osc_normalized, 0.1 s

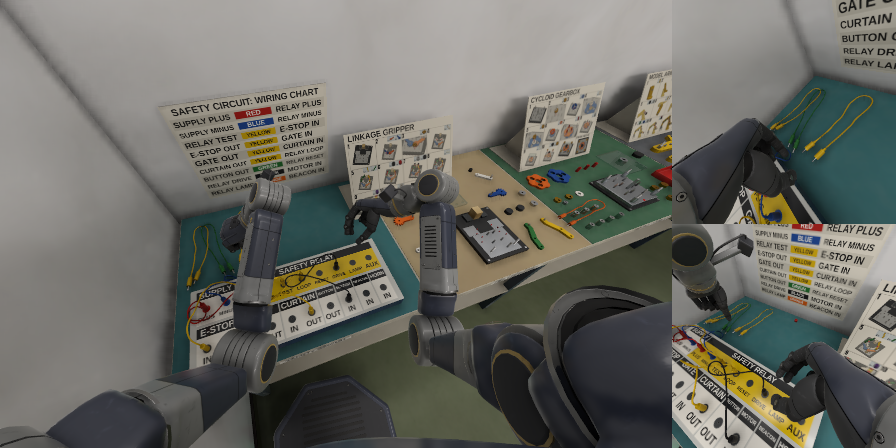R 466 -135 188, -28 45 -85, 92 37 -11, 24, tips 15 27 124, 24 66 126, 7 67 126, -10 40 66, -21 39 60. L 529 152 149, 9 -3 -100, -19 -98 1, 11, tips 15 -28 124, 15 -65 126, 6 -44 74, -10 -40 66, -21 -39 60. Base. Head -11 52. Camera 108 -15 708, 61 -12 -78, -19 -98 0

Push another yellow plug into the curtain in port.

[0.068, 0.115, 0.013, 0.029, -0.001, 0.097, 0.50, 0.000, 0.000, 0.000, 0.000, 0.000, 0.000, 0.000, 0.000, 0.000, 0.000, 0.000, 0.000, 0.000, 0.000, 0.000, 0.045, 0.081, -0.061, 0.005, 0.010, 0.079, 0.76, 0.000, 0.000, 0.000, 0.000, 0.000, 0.000, 0.000, 0.000, 0.000, 0.000, 0.000, 0.000, 0.000, 0.000, 0.000, 0.000, 0.000, 0.000, 0.000, 0.000]
